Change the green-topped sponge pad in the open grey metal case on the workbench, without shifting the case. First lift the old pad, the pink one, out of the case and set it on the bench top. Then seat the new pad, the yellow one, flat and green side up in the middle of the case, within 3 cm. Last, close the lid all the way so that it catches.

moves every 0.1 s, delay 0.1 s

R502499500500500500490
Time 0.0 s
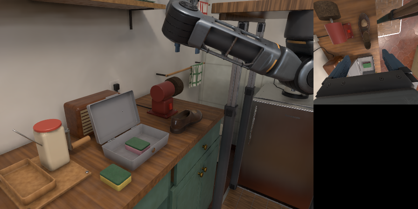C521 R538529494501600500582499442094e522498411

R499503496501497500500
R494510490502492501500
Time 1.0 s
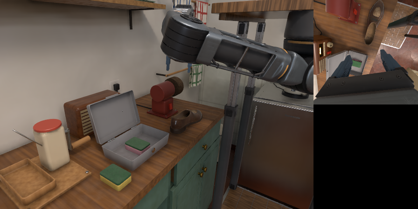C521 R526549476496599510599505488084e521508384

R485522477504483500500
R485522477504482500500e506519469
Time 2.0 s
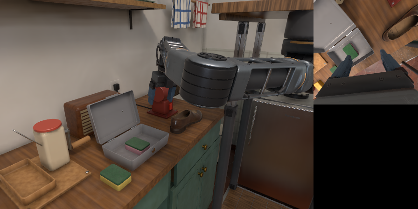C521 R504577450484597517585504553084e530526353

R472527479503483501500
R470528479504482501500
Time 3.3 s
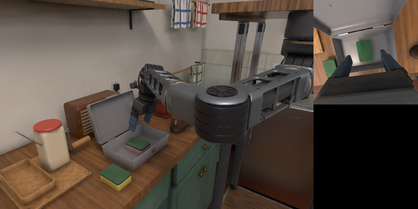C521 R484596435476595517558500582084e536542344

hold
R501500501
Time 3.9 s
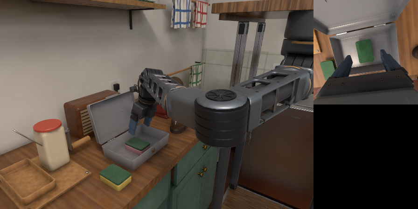C521 R483604435476596517558500582084e536546344

R498536500
R499531501
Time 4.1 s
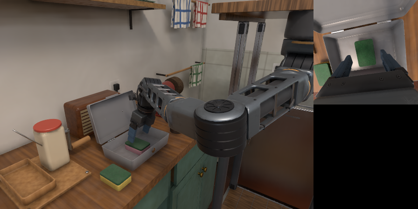C521 R483610434476596517557500582084e537549344

R499523502
R500516501500500500470
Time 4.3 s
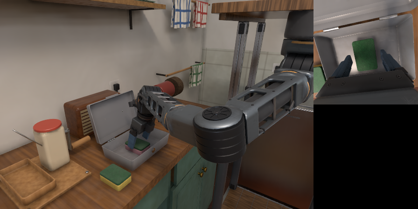C521 R482617435476596517557500582084e537553345

R500509501
R501503501
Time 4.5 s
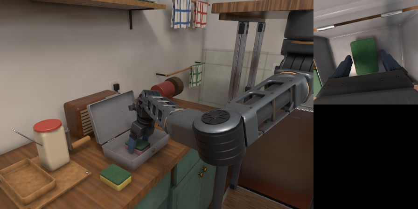C521 R482620435476596517557500582084e537556346

R501500501
hold
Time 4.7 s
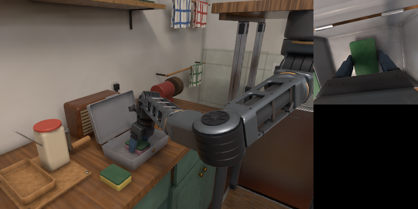C521 R482621435476596517557500582064e537557346

hold
hold
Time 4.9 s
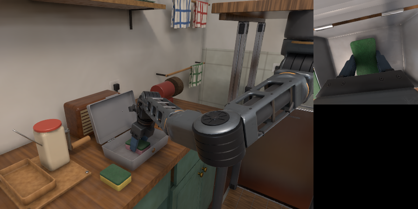C521 R482621435476596517557500582056e537557346

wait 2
R501488500
R501474500
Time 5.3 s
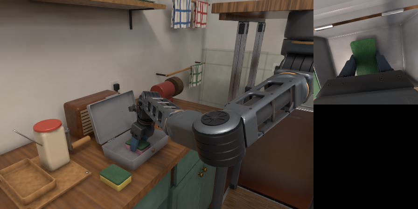C521 R482621435476596517557500582056e537557346

R500461498
R497454493
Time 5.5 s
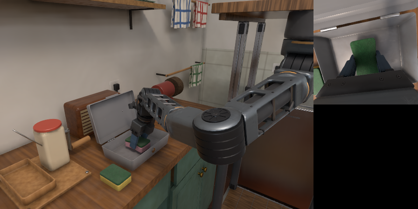C521 R482616435476596517557500582056e537554345

R491460480
R486472467
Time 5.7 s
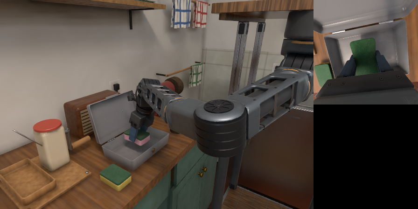C521 R481606433476596517557500582056e537548344

R482486458
R480494455
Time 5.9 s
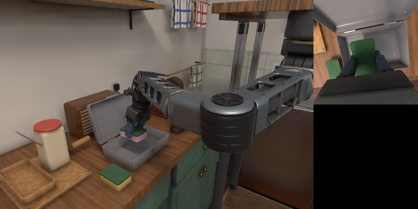C521 R478600426476596517557500582056e539544340

R480498453499500500500
R480499453
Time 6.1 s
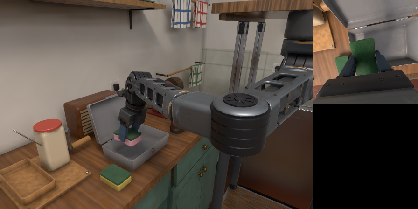C521 R474599416476596517557499582056e543543335

R479499453
R479499453
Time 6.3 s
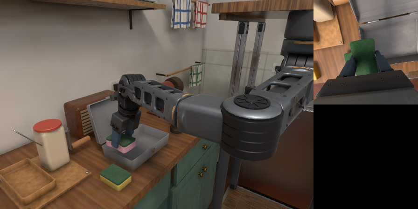C521 R469599406476596517557500582056e546543332

R480499453e509504492
R480499453
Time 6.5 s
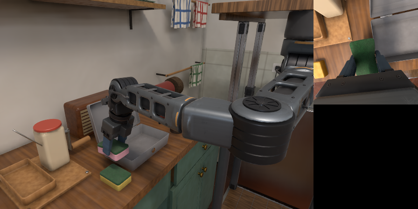C521 R464599395476596517557500582056e549543330

R480500453
R480503455
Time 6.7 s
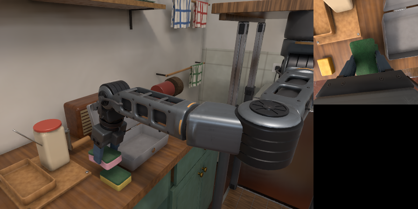C521 R460599384476596517558500582056e551544328

R484517462
R488530471
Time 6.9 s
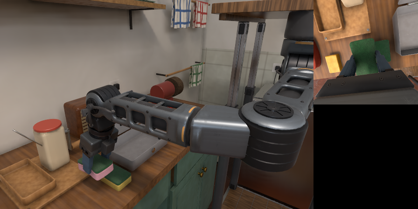C521 R454601372476595517557500582056e552545328

R494536485
R498534496
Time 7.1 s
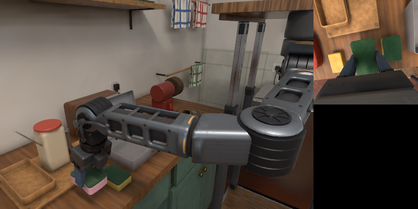C521 R452609366476595517557500582056e552550329

R500522501
R501507501
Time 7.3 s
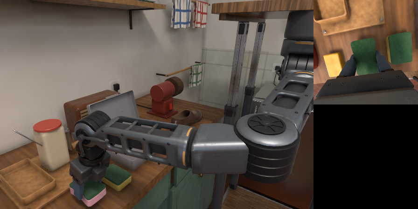C521 R452615366476596517557500582056e552552329

hold
R501499500
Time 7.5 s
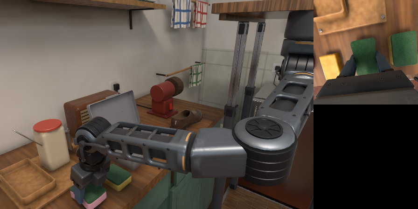C521 R452617366476595517557500582056e552553329

hold
hold
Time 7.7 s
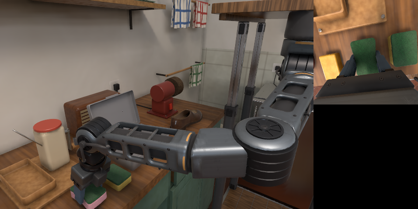C521 R452617365476595517557500582056e552553329

R501506501
R501514501500500500524
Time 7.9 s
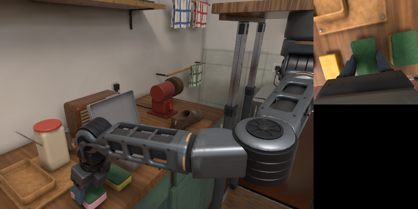C521 R452617365476595517557500582056e552553329

R500511501
R500504501
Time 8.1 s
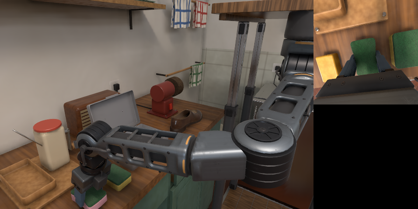C521 R452621366476595517557500582056e552555330

hold
R501500501
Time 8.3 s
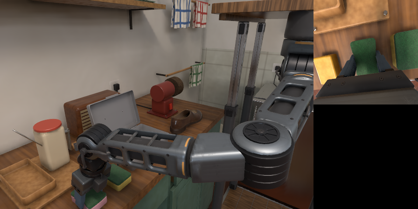C521 R451622366476595517557500582057e551555330

hold
hold
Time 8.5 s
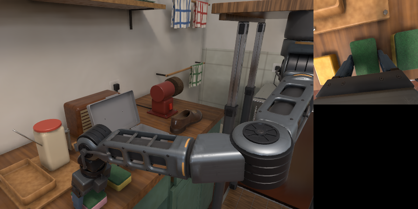C521 R452622366476596517557500582075e551556330

hold
hold
R501489501
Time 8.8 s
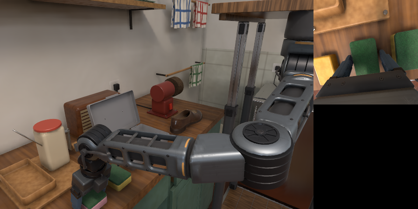C521 R452622366476596517557500582080e551556330

R501478501
R502466502
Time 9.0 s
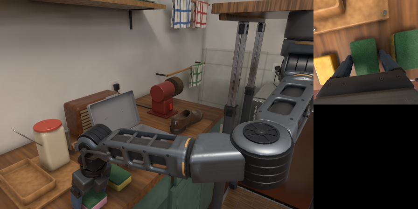C521 R452621366476595517557500582080e551555330

R504460505
R512467516
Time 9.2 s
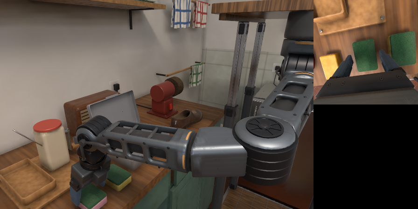C521 R452614366476595517557500582080e552551329

R521479529
R526491535e506500495
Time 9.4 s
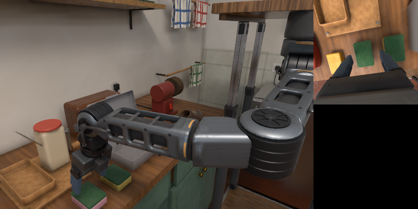C521 R454607369475595517557500582080e552547327

R526499536500501500500
R523502533
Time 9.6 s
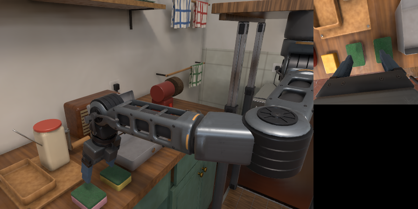C521 R460605377476596517557500582080e554546326

R519500527
R513499517
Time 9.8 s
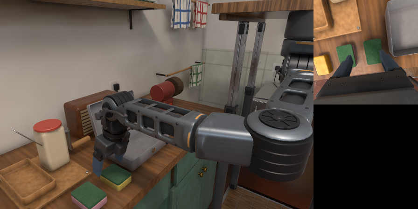C521 R465605384476596517558501582080e554547326

R506499508
hold
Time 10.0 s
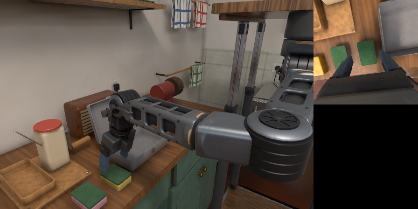C521 R467606388476596517558501582080e554547326

hold
hold
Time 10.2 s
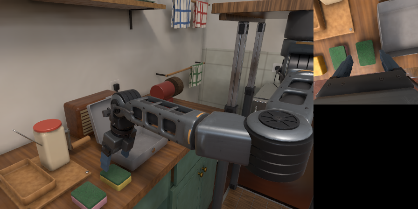C521 R468606389476596517558500582080e554547326

R501508501
R501518501
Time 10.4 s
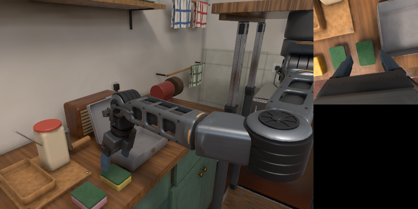C521 R468606389476596517558500581080e554547326

R500526502500499500500
R500529502
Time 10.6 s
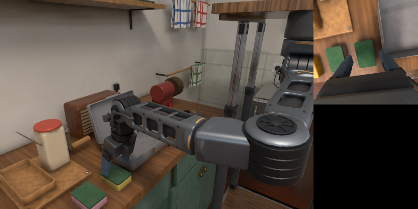C521 R468612389476596517558500582080e554550326

R501525501
R501517500500500500474
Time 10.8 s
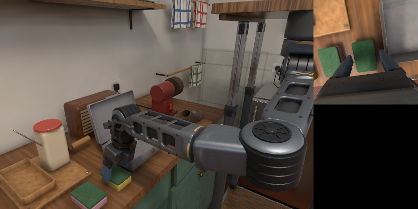C521 R468618389476596517557500582080e554554327

R501510501
R501504501
